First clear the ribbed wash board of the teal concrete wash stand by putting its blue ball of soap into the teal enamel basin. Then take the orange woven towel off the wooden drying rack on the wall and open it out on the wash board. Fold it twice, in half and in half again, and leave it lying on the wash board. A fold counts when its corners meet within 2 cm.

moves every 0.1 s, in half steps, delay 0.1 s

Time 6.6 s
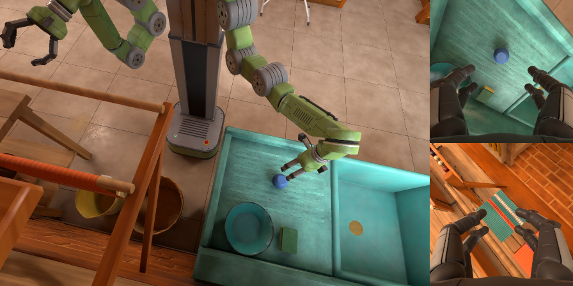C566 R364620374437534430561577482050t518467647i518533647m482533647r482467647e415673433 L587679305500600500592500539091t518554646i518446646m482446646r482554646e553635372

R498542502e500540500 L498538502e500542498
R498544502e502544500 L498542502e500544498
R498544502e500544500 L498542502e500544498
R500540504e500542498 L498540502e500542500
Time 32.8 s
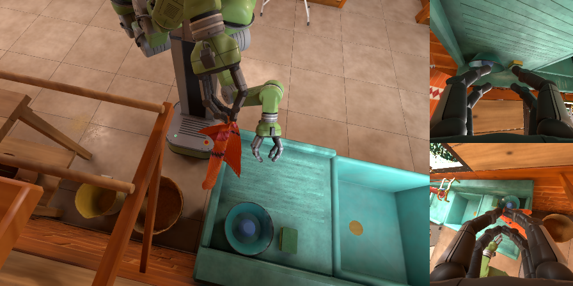C566 R513592310533573440406533488000t519496648i518510648m482505647r482495647e461598396 L561690321503567426600503507035t518525647i518474647m482474647r482526647e533705412

R506498474472476516500
R508496470472478516500
R510496468470480512500
R510496470472484510500
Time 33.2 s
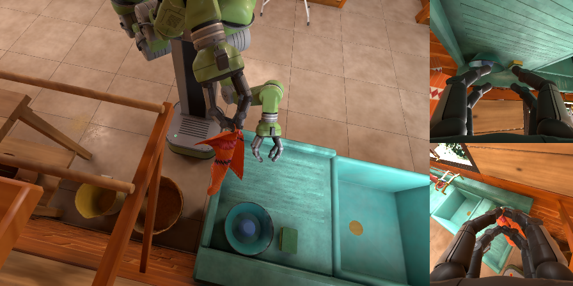C566 R514592303535566433407516467000t520496648i518509648m482505647r482495647e462602394 L561690321503567426600503507035t518525647i518474647m482474647r482526647e533705412

R510498474476486508500
R508496480480490506500
R504498486484492504500
R500496492490496502500
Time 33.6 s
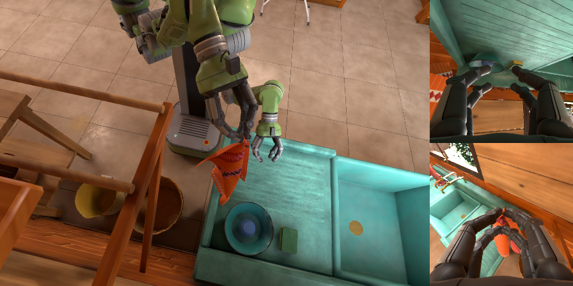C566 R517591297538556427410503456000t520496648i518509648m482505647r482495647e463608392 L561690321503567426600503507035t518525647i518474647m482474647r482526647e533705412

R498498498494498500500
R498498502e524542462
hold
Re524534464
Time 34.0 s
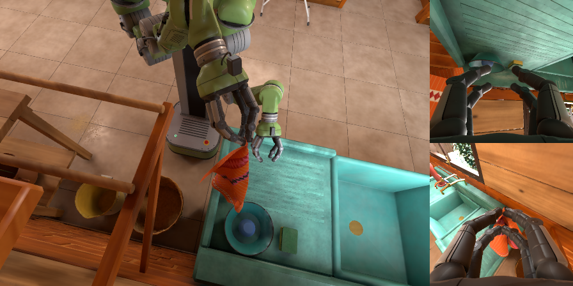C566 R517591295539553425411500454000t520496648i518509648m482505647r482495647e463610391 L561690321503567426600503507035t518525647i518474647m482474647r482526647e533705412

hold
hold
hold
hold
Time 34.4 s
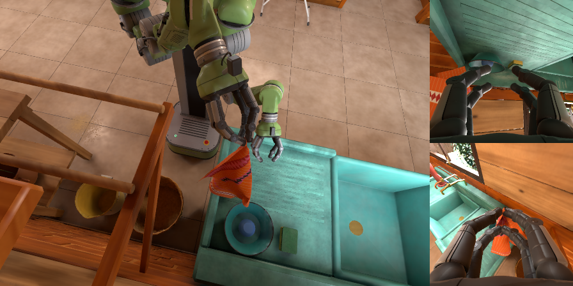C566 R517591295539553425411500454000t520496648i518509648m482505647r482495647e463610391 L561690321503567426600503507035t518525647i518474647m482474647r482526647e533705412

hold
hold
hold
hold
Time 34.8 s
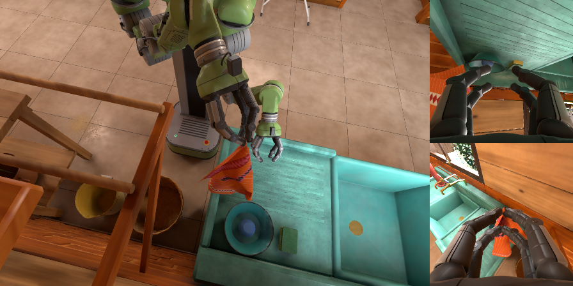C566 R517591295539553425411500454000t520496648i518509648m482505647r482495647e463610391 L561690321503567426600503507035t518525647i518474647m482474647r482526647e533705412

hold
hold
hold
hold
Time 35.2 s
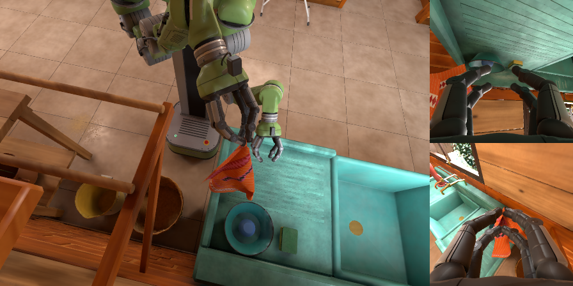C566 R517591295539553425411500454000t520496648i518509648m482505647r482495647e463610391 L561690321503567426600503507035t518525647i518474647m482474647r482526647e533705412

hold
hold
hold
hold
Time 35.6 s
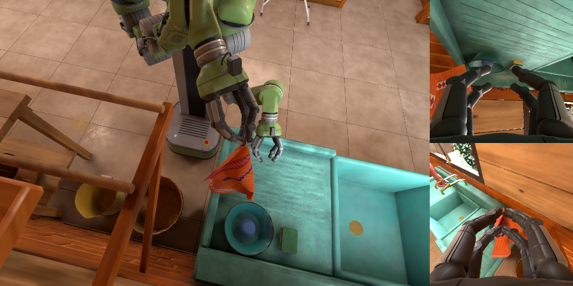C566 R517591295539553425411500454000t520496648i518509648m482505647r482495647e463610391 L561690321503567426600503507035t518525647i518474647m482474647r482526647e533705412

hold
hold
hold
hold
hold
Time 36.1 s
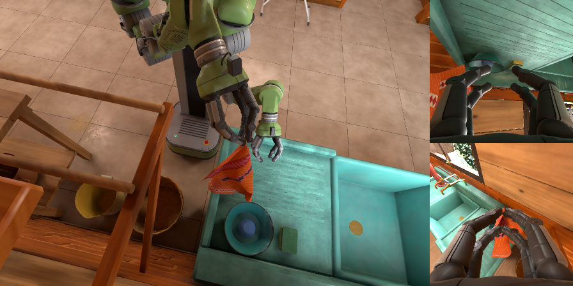C566 R517591295539553425411500454000t520496648i518509648m482505647r482495647e463610391 L561690321503567426600503507035t518525647i518474647m482474647r482526647e533705412

hold
hold
hold
hold
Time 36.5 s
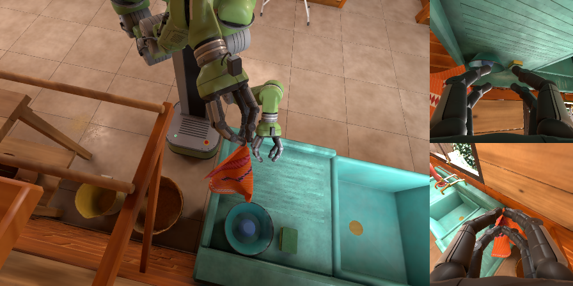C566 R517591295539553425411500454000t520496648i518509648m482505647r482495647e463610391 L561690321503567426600503507035t518525647i518474647m482474647r482526647e533705412

hold
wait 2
L496498502500508498500t500496500i500504500m500504500r500496500
L490496500502516498500t500496499i500504499m500504499r500496499
L484496498504526498500t500491497i500513496m500512496r500488496
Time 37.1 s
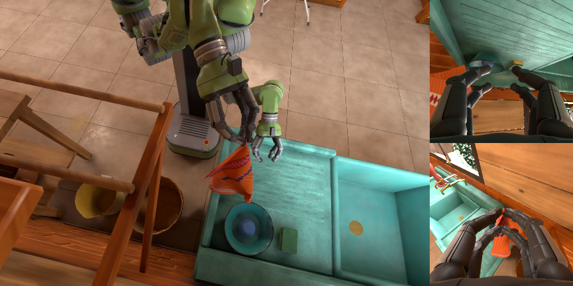C566 R517591295539553425411500454000t520496648i518509648m482505647r482495647e463610391 L561690321502567426600503505034t518524647i518475647m482475647r482525647e533705412

L478496496504536498500t500498500i500502500m500502500r500498500
L474498494506544496500t500494499i500508498m500508498r500492498
L470496494506550496500t500503501i500496502m500497502r500503502
L468496494506552496500
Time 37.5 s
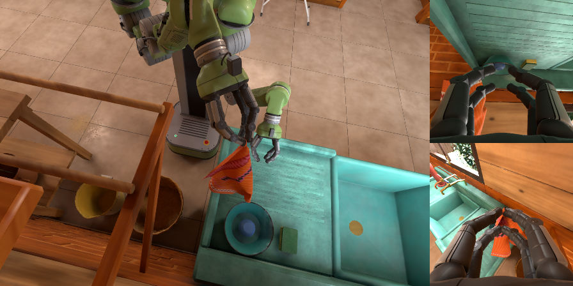C566 R517591295539553425411500454000t520496648i518509648m482505647r482495647e463610391 L557690320486570430598501481020t518518646i518482645m482482645r482518645e536702408

L470496494506550496500
L468496492508550496500
L464496490506548496500
L462496486504546496500
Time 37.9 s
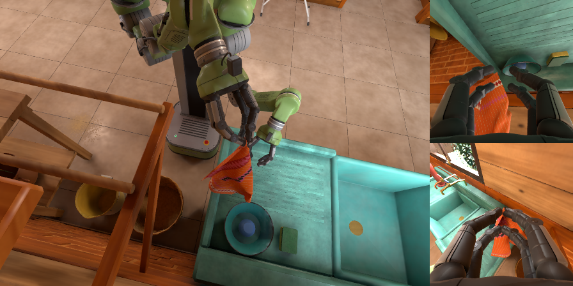C566 R517591295539553425411500454000t520496648i518509648m482505647r482495647e463610391 L550690318464574443585500447026t518521646i518479647m482480647r482520647e541695402

L462496484504540496500
L468496488502528498500
L476496492500518498500
L488498498500510500500
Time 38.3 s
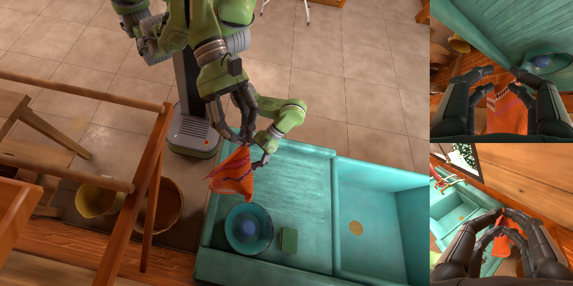C566 R517591295539553425411500454000t520496648i518509648m482505647r482495647e463610391 L542690315452576457567500426026t518521646i518479647m482480647r482521647e542688396

hold
hold
hold
L494498500
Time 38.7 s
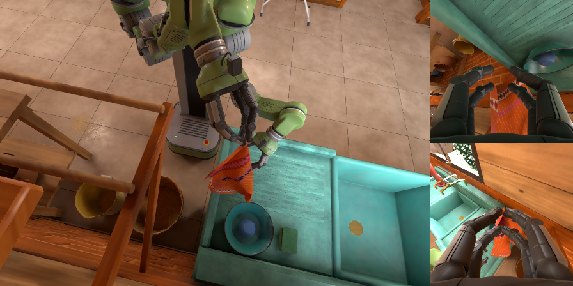C566 R517591295539553425411500454000t520496648i518509648m482505647r482495647e463610391 L541690315450576459563500423026t518521646i518479647m482480647r482521647e542687395

L486498498
L476498496
L470498494
L466498492
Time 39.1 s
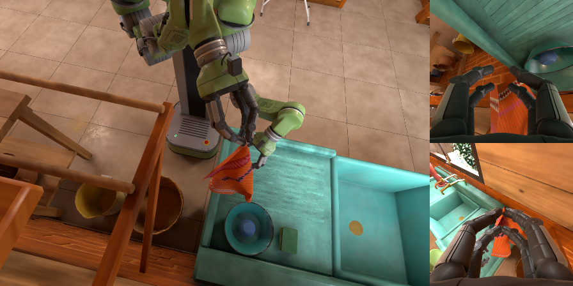C566 R517591295539553425411500454000t520496648i518509648m482505647r482495647e463610391 L538690314450576459564500423026t518521646i518479647m482480647r482521647e541688394

L468498492
L474500494
L482498496
hold
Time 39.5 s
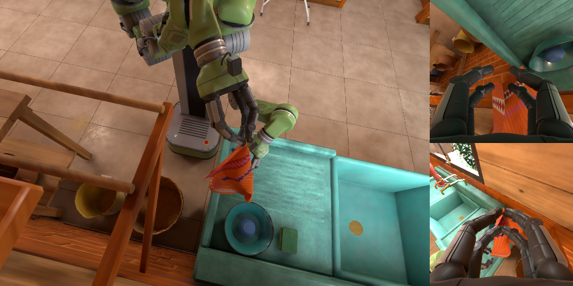C566 R517591295539553425411500454000t520496648i518509648m482505647r482495647e463610391 L532690312450576459564500423026t518521646i518479647m482480647r482521647e539689393

L496498502
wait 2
Lt500496500i500505500m500505500r500495500
hold
Lt500496500i500505500m500505500r500495500
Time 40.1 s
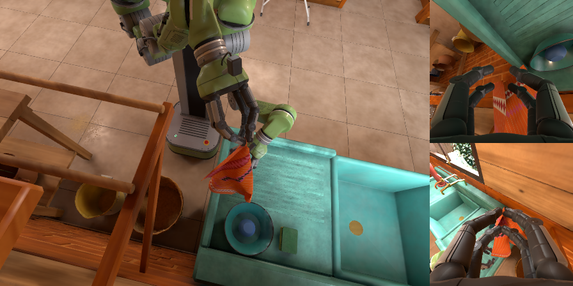C566 R517591295539553425411500454000t520496648i518509648m482505647r482495647e463610391 L531690311450576459564500423024t518520646i518480647m482480647r482520647e539690393

Lt500496500i500505500m500505500r500495500
Lt500496500i500505500m500505500r500495500
Lt500496501i500505500m500505500r500495500
Lt500496501i500505500m500505500r500495500
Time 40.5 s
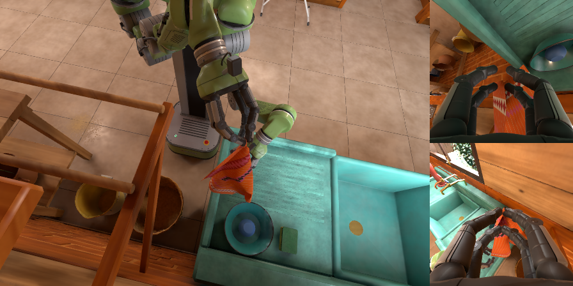C566 R517591295539553425411500454000t520496648i518509648m482505647r482495647e463610391 L531690311450576459564500423012t518514646i518486647m482487647r482513647e539690393

Lt500495500i500505500m500505500r500495500
Lt500494500i500505500m500505500r500495500
Lt500494500i500505500m500505500r500495500
Lt500495500i500506500m500506500r500494500
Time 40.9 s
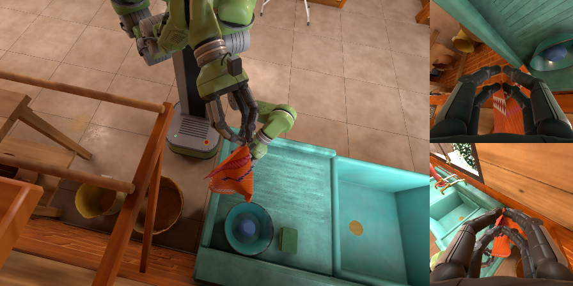C566 R517591295539553425411500454000t520496648i518509648m482505647r482495647e463610391 L531690311450576459564500423000t518508647i518492647m482492647r482508647e539690393

Lt500494499i500506499m500507499r500493499
Lt500497499i500504498m500505498r500495498
Lt500493497i500510496m500511495r500488495
Lt500489494i500516492m500517491r500482491
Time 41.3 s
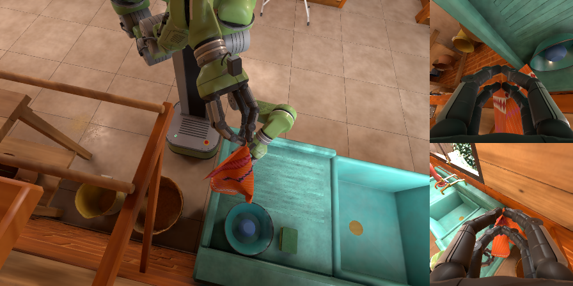C566 R517591295539553425411500454000t520496648i518509648m482505647r482495647e463610391 L531690311450576459564500423000t518506648i518493648m482492649r482508649e539690393

Lt500486493i500521490m500522489r500478489
hold
Li500520490
hold
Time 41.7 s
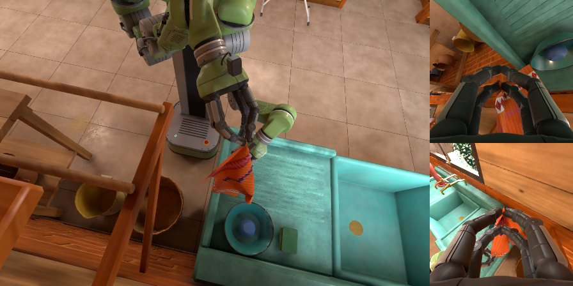C566 R517591295539553425411500454000t520496648i518509648m482505647r482495647e463610391 L531690312450576459564500423000t518505647i518494648m482492648r482506648e538690393

hold
hold
hold
hold
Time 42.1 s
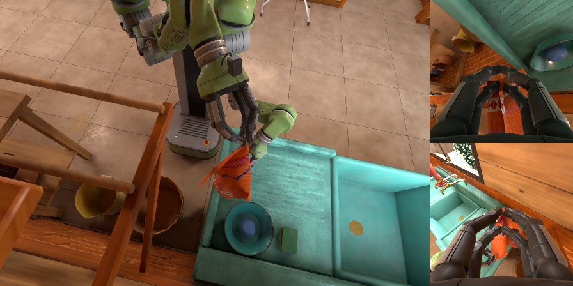C566 R518591295539553425411500454000t520496648i518509648m482505647r482495647e463610391 L531690311450576459564500423000t518505647i518494648m482492649r482506648e539690393

hold
hold
hold
hold
